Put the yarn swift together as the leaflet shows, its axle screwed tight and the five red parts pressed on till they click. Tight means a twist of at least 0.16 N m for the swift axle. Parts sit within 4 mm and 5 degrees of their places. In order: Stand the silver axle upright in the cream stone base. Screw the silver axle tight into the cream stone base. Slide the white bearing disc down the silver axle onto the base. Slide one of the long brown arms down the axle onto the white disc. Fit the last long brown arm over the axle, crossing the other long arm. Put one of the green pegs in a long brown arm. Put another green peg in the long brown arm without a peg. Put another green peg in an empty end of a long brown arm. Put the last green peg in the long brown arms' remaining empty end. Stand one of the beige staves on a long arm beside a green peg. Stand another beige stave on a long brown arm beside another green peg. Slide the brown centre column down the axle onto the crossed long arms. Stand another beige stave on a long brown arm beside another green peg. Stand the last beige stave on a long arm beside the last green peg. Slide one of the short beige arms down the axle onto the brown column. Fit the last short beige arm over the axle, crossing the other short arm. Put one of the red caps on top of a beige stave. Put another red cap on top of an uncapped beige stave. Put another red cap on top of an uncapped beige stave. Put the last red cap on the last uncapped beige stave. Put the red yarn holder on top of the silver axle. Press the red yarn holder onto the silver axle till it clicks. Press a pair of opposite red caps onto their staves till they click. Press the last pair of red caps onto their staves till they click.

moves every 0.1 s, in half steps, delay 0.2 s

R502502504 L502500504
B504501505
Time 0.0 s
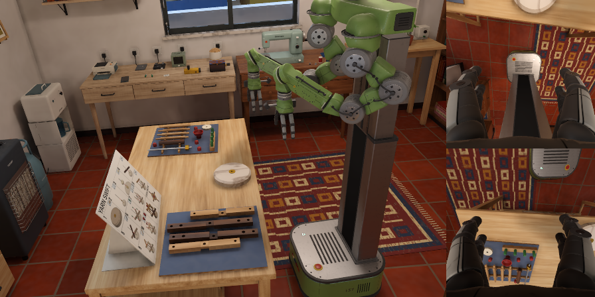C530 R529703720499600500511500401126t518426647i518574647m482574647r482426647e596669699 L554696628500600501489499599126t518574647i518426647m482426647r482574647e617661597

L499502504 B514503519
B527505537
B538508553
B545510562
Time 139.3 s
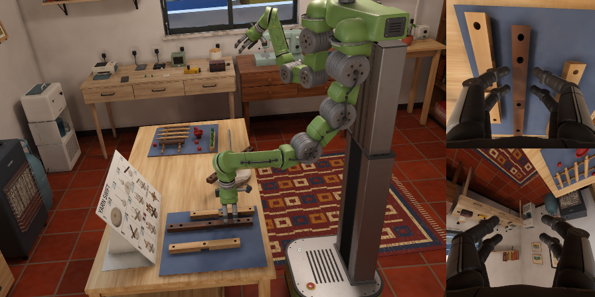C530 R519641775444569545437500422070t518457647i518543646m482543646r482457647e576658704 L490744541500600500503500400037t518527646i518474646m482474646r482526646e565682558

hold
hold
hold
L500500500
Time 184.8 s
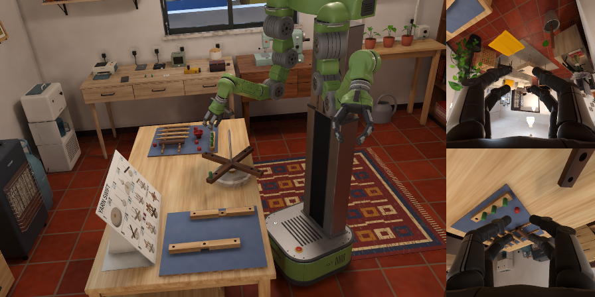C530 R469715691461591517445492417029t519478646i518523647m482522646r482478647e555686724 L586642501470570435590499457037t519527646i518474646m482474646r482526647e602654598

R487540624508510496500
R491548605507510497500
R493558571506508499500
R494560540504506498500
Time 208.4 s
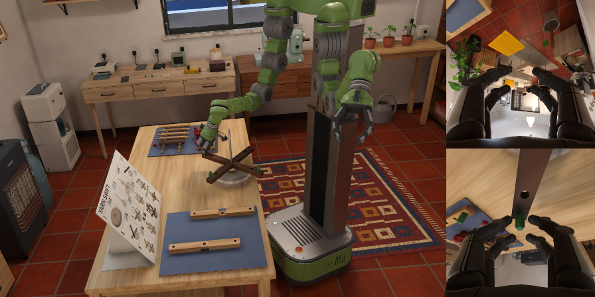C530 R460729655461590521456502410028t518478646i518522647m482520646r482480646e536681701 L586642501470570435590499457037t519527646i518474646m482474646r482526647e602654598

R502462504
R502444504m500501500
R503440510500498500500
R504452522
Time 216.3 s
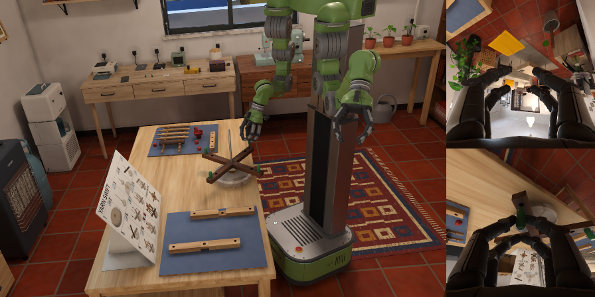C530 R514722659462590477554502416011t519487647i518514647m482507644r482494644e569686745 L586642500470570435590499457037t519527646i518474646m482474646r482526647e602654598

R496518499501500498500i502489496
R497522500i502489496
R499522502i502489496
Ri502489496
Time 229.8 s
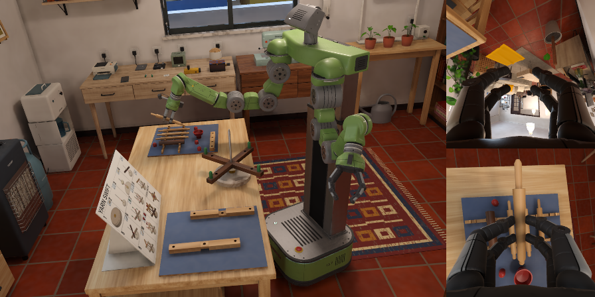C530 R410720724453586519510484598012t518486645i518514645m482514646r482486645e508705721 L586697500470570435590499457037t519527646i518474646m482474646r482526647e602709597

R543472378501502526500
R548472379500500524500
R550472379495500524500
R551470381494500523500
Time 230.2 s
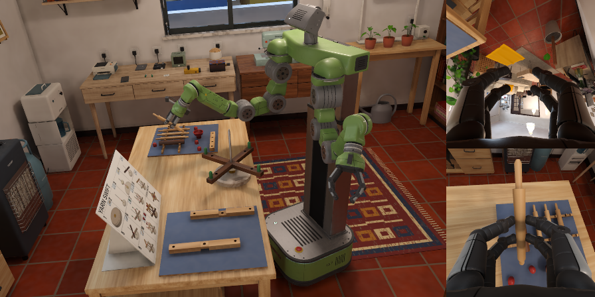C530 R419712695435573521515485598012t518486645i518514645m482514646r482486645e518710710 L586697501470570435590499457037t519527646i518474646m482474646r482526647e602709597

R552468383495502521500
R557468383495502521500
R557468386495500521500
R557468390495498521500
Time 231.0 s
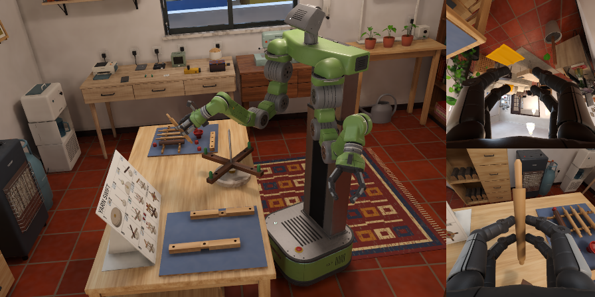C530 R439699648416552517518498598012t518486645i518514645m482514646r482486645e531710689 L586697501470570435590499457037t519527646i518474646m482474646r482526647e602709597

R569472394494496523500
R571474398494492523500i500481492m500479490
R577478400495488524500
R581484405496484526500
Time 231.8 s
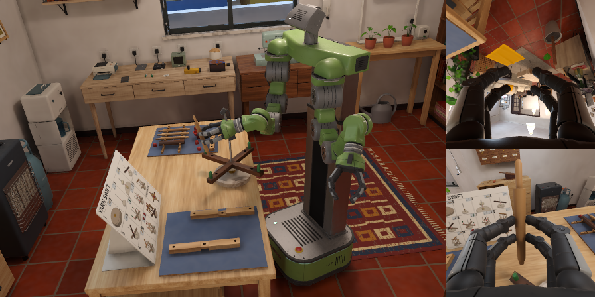C530 R469689606402521500501508600012t518486645i518514645m482514646r482486645e548713677 L586697500470570435590499457037t519527646i518474646m482474646r482526647e602709597

R523588526505470523500
R511582523502482514500
R502566514501492508500
R500550507
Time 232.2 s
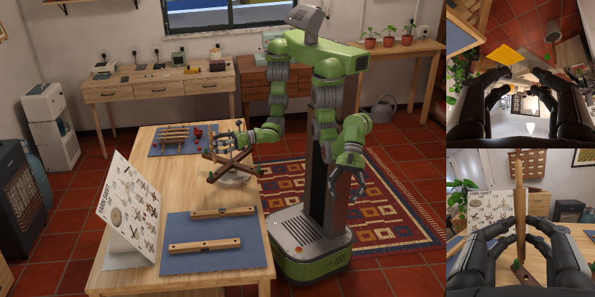C530 R477703607403504476476502597012t518486645i518514646m482514646r482486645e553728696 L586697501470570435590499457037t519527646i518474646m482474646r482526647e602709597

R499528504
R499510504
hold
hold
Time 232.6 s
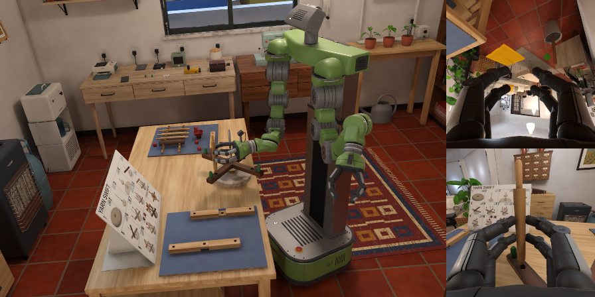C530 R477712607403501474474501597012t518486645i518514646m482514646r482486645e554731699 L586697500470570435590499457037t519527646i518474646m482474646r482526647e602709597

hold
hold
R503508507
R503516510
R503520510
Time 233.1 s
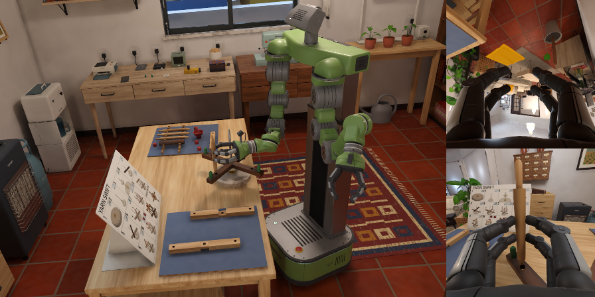C530 R477712607403501474474501597012t518486645i518514646m482514646r482486645e554731699 L586697501470570435590499457037t519527646i518474646m482474646r482526647e602709597

R501518506
R502512504
hold
hold
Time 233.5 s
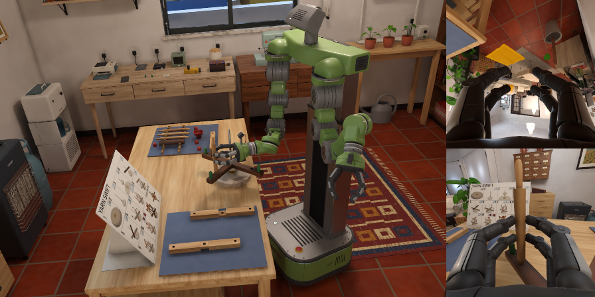C530 R477716608403501474474501597012t518486645i518514646m482514646r482486645e554732700 L586697501470570435590499457037t519527646i518474646m482474646r482526647e602709597

hold
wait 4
R499506504
R501512506
R501516506
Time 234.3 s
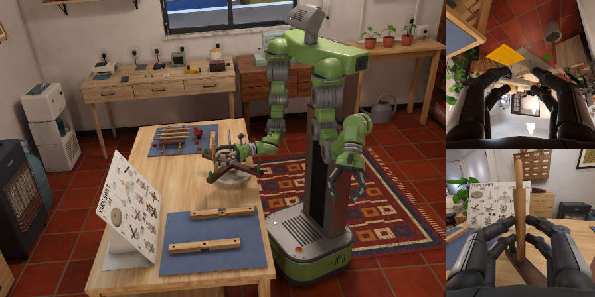C530 R477716608403501474474501597012t518486645i518514646m482514646r482486645e554732700 L586697501470570435590499457037t519527646i518474646m482474646r482526647e602709597

R502516504
hold
hold
Rm500478489r500521490
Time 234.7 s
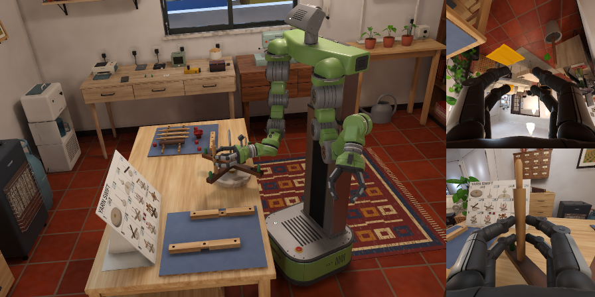C530 R477718608403501474474501597012t518486645i518514646m482514646r482486645e554732701 L586697501470570435590499457037t519527646i518474646m482474646r482526647e602709597

hold
Rt500510496i500486495m500483492r500516493
Rt500504499i500495499m500494498r500506498
Rt500499500i500501500m500501500r500499500
Rt500499500m500501500r500499500
Rt500498500i500501500m500501500r500499500
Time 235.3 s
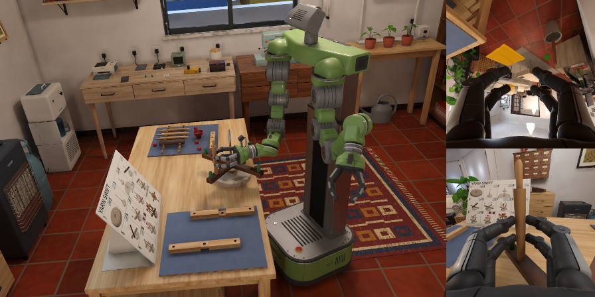C530 R477718608403501474474501597014t518485646i518515646m482515646r482485646e554732701 L586697501470570435590499457037t519527646i518474646m482474646r482526647e602709597

Rt500498500i500502500m500502500r500498500
Rt500495500i500506500m500505500r500495500
Rt500495500m500506500r500494500
hold
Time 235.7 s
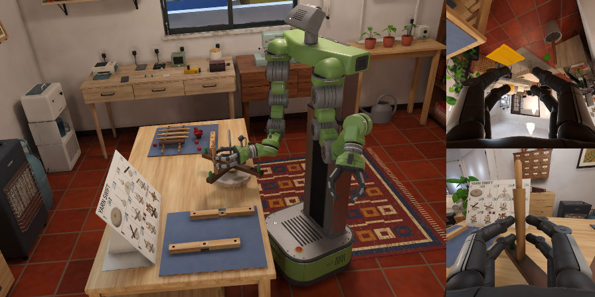C530 R477718608403501474474501597019t518482646i518517646m482517646r482483646e554732701 L586697501470570435590499457037t519527646i518474646m482474646r482526647e602709597

Ri500502500
R504502505t500499501r500499501
R520500510
R544500514i500501500
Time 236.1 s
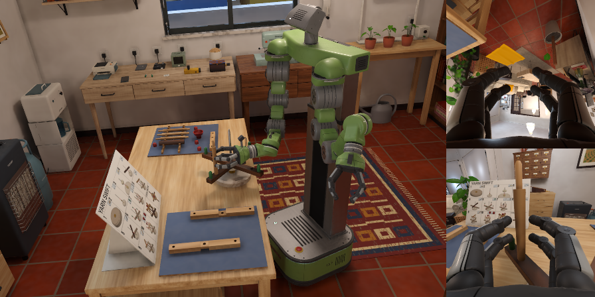C530 R477718608403501474474501597028t518478646i518522646m482522646r482478646e554732701 L586697501470570435590499457037t519527646i518474646m482474646r482526647e602709597

R563498518501502496500
R574496524501504488500
R589486530503514475500
R602478539508522459500
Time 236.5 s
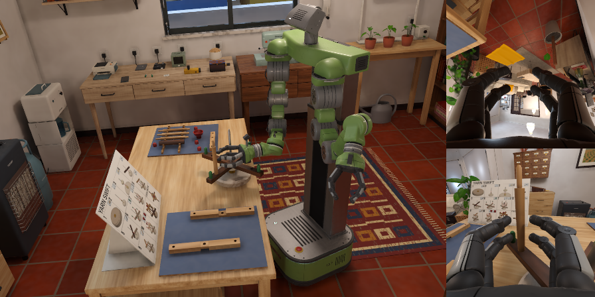C530 R487718611403504475475501597030t518477647i518523646m482522646r482477647e558733704 L586697501470570435590499457037t519527646i518474646m482474646r482526647e602709597

R598472556509528443500
R579474572509530433500
R542478592505524432500
R505484607501516434500
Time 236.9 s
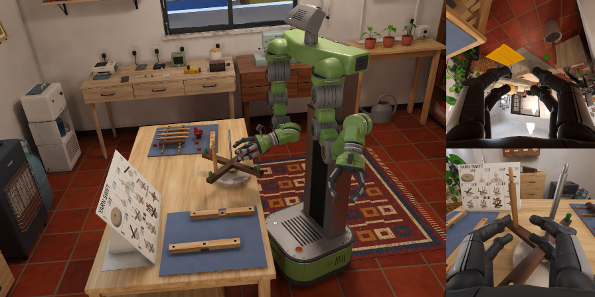C530 R506714620407534490490502600030t518477647i518523646m482523646r482477647e562724698 L586697500470570435590499457037t519527646i518474646m482474646r482526647e602709597

R470492617497508446500
R446500619496500458500
R430506617496494468500
R421506613494490474500
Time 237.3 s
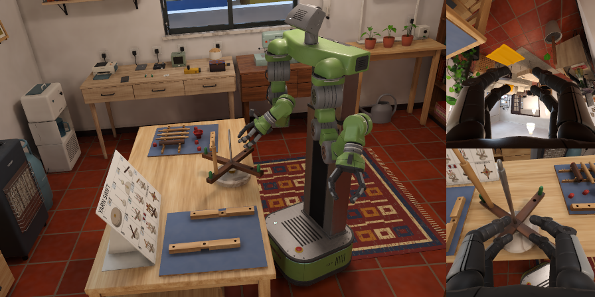C530 R507712642428569497499504600030t518477647i518523646m482523646r482477647e557718708 L586697501470570435590499457037t519527646i518474646m482474646r482526647e602709597

R413510610495488479500
R410518608496486482500
R408522604496486485500
R405522602497486488500
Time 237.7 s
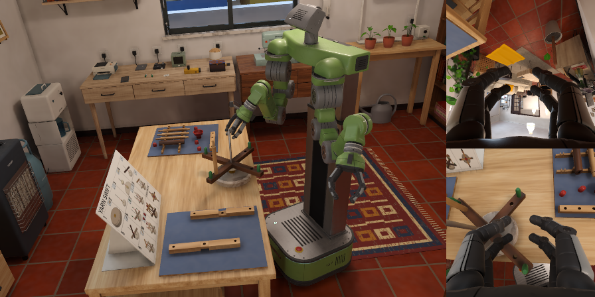C530 R491713664442581488492509599030t518477647i518523646m482523646r482477647e554721719 L586697501470570435590499457037t519527646i518474646m482474646r482526647e602709597

R400522601495486489500e459494505
R400520601497486490500
R402516602497486490500
R402516602500486490500
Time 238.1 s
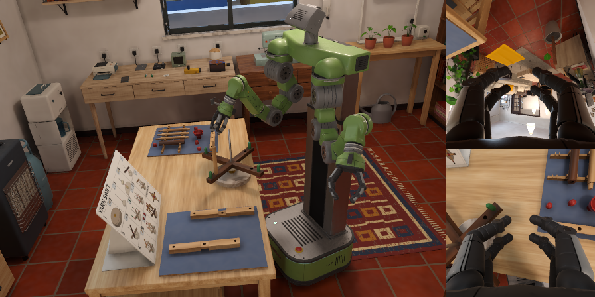C530 R471718684452585479482514597030t518477647i518523646m482523646r482477647e546721722 L586697501470570435590499457037t519527646i518474646m482474646r482526647e602709598

R402516602500488490500
R403516600501490491500
R408516601504492491500
R410514601505494489500
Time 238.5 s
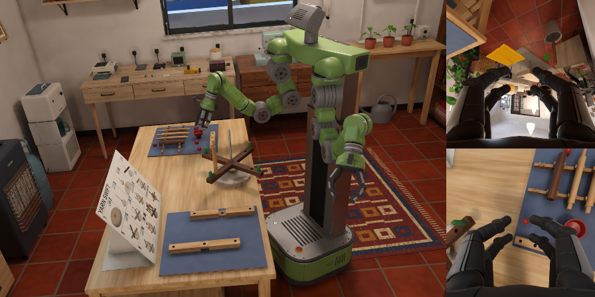C530 R449721707463589473473517595030t518477647i518523646m482523646r482477647e530716728 L586697501470570435590499457037t519527646i518474646m482474646r482526647e602709598

R410514601508498486500
R408514601511502485500
R410514601516510482500
R415516601521518478500
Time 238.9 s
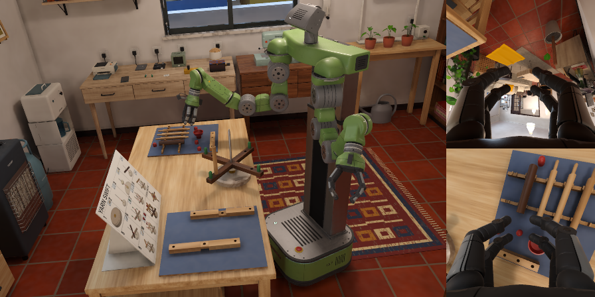C530 R433723726472593475471517594030t518477647i518523646m482523646r482477647e512705736 L586697501470570435590499457037t519527646i518474646m482474646r482526647e602709598

R424524598524526473500
R436538589525534469500
R457554563521532474500
R475564534517524480500e459472485 Le502500487
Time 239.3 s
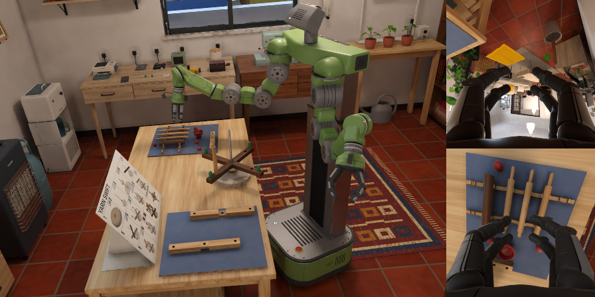C530 R416727747488599490487509599030t518477647i518523646m482523646r482477647e493689742 L586697501470570435590499457037t519527646i518474646m482474646r482526647e602709597

R489562512510512490500e480498483
R494546501e496512482
R498528499
R497510500
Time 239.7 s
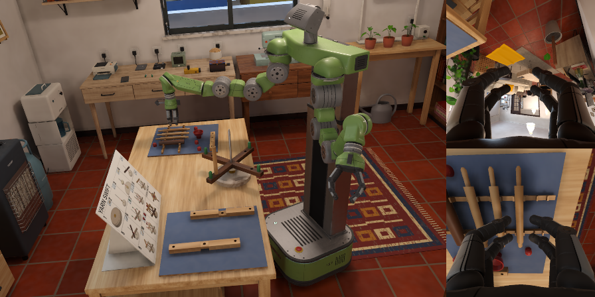C530 R412740753501600499501501600030t518477647i518523646m482523646r482477647e487686742 L586697501470570435590499457037t519527646i518474646m482474646r482526647e602709597

hold
R499504502
R499506502500502500500
R496512499
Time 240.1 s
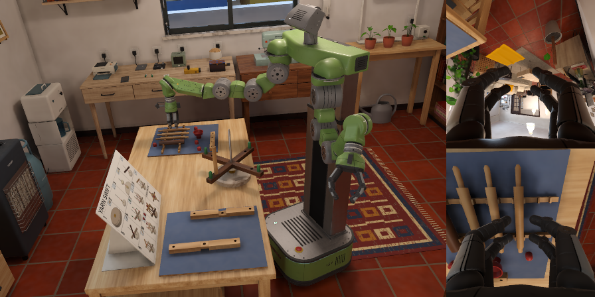C530 R412741753500600500501500600030t518477647i518523646m482523646r482477647e487687742 L586697501470570435590499457037t519527646i518474646m482474646r482526647e602709597

R493518500
R493526500
R494528501
R497526500
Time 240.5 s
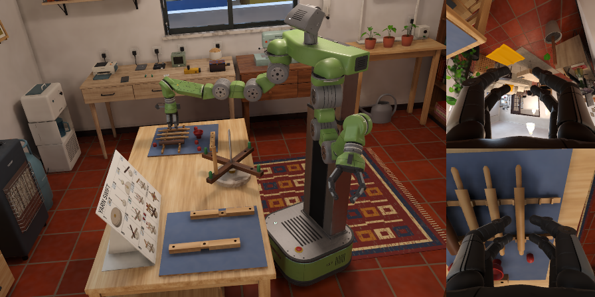C530 R411744753501600500502500600030t518477647i518523646m482523646r482477647e486688742 L586697501470570435590499457037t519527646i518474646m482474646r482526647e602709597

R499522502
R499514502
hold
hold
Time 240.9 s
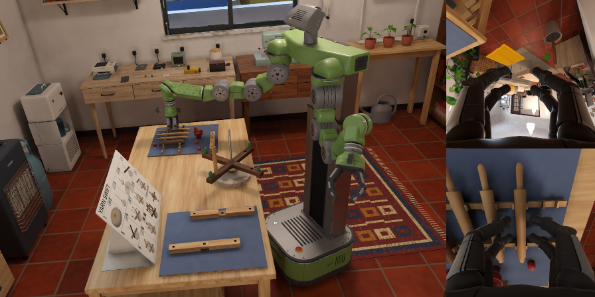C530 R411748752500600500502500600030t518477647i518523646m482523646r482477647e486690742 L586697501470570435590499457037t519527646i518474646m482474646r482526647e602709597

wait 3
R499504502
hold
hold
R498504503
hold
hold
R499502504
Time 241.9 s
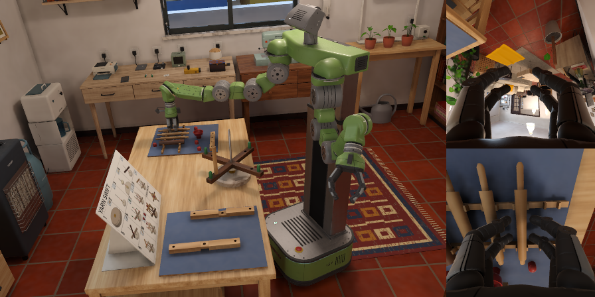C530 R411749752500600500502500600030t518477647i518523646m482523646r482477647e486690741 L586697501470570435590499457037t519527646i518474646m482474646r482526647e602709597

R498502506
hold
hold
hold
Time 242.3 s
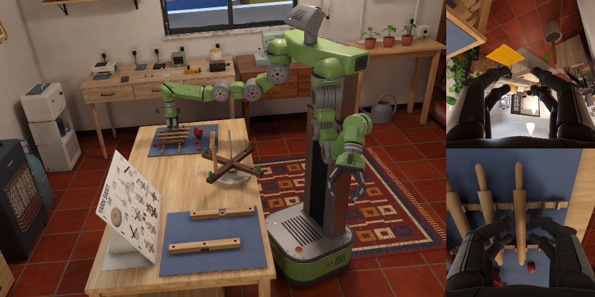C530 R411749753500600500502500600030t518477647i518523646m482523646r482477647e486690742 L586697501470570435590499457037t519527646i518474646m482474646r482526647e602709597

Rt500507500i500495501m500496501r500506500
Rt500512500i500490501m500490501r500512500
Rt500506499i500489500m500489500r500508499
Rt500503499i500494499m500494499r500506499
R499502504t501505498i500495498m500495498r500505498
Rt500512496i500488495m500488495r500514495
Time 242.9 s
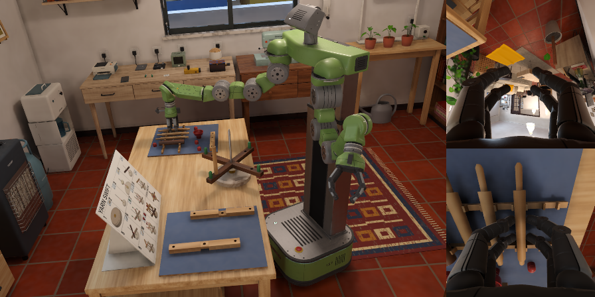C530 R411749753500600500502500600015t518484647i518516647m482516647r482485647e486690742 L586697501470570435590499457037t519527646i518474646m482474646r482526647e602709597

Rt500517493i500480491m500479491r500522490
Rt500518492i500477489m500477489r500524488
Rr500523489
hold
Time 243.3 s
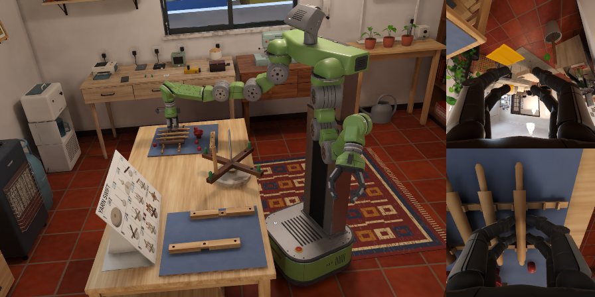C530 R411749752500600500502500600012t518487647i518515647m482515647r482487646e486690742 L586697501470570435590499457037t519527646i518474646m482474646r482526647e602709597

hold
R499490504
R499476504
R498466503
R499466502
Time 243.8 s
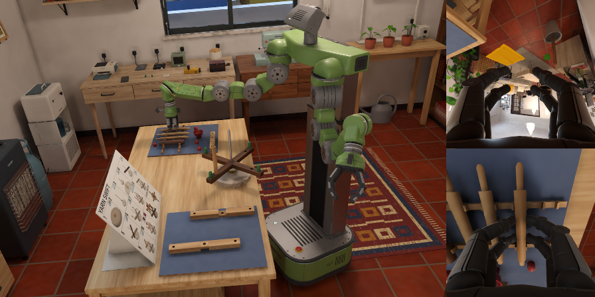C530 R411746753500600500502500600012t518487646i518515647m482515647r482487646e486689742 L586697501470570435590499457037t519527646i518474646m482474646r482526647e602709597

R499478502
R499494502
hold
hold
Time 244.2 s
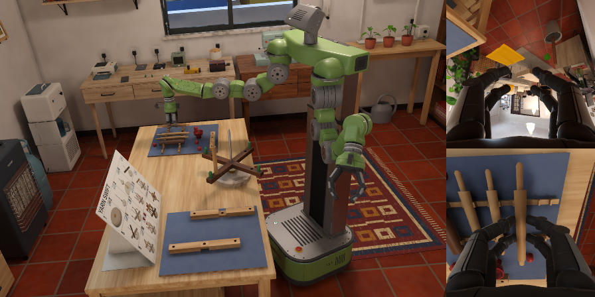C530 R411741753500600500502500600012t518487646i518515647m482515647r482487646e486686742 L586697501470570435590499457037t519527646i518474646m482474646r482526647e602709597

R502482501
R505462496499498504500
R516450477496496512500
R532454456492492519500
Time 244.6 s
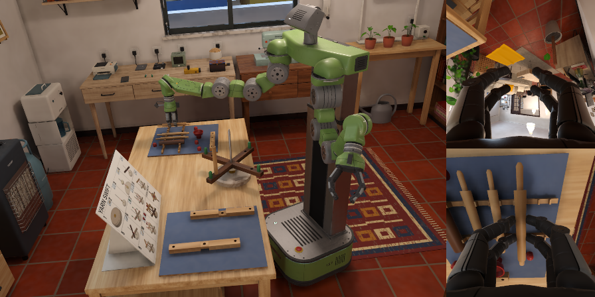C530 R412736752498600500501500600012t518487646i518515647m482515647r482487646e487685742 L586697501470570435590499457037t519527646i518474646m482474646r482526647e602709597

R551464433490490525500
R564478418487490528500
R576486404487488528500
R580488395487486528500
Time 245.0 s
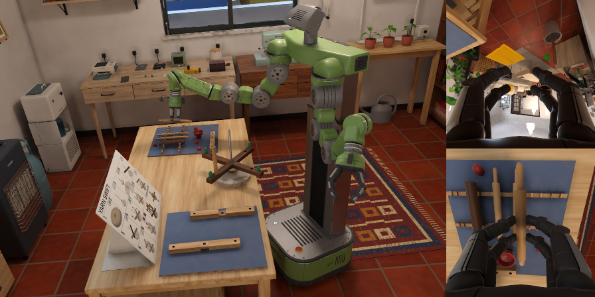C530 R422728736479597492494507600012t518487646i518515647m482515647r482487646e502697736 L586697501470570435590499457037t519527646i518474646m482474646r482526647e602709597

R586486394487484525500
R588482395486482522500
R588474398486482522500
R586470401486482522500
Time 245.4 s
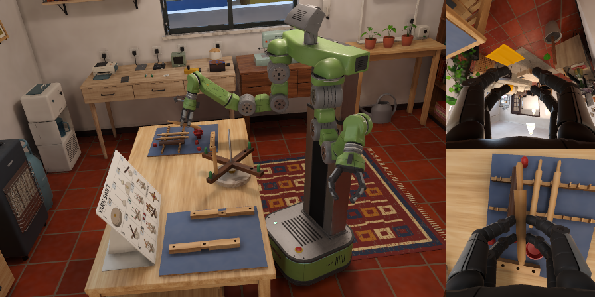C530 R437725717463591483482511598012t518487646i518515647m482515647r482487646e524711729 L586697501470570435590499457037t519527646i518474646m482474646r482526647e602709597

R585464406486482519500
R584460408486480517500
R581458408486480517500
R580458410484480518500
